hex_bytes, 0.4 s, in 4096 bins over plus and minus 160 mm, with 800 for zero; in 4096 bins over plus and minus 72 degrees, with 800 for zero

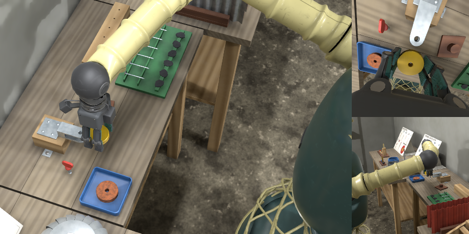R -154 1183 741, 0 100 0, 31 0 95, 55. Camera 1277, 3 83 56, 100 -4 0

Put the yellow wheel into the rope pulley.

7DF7E09278008007FF979
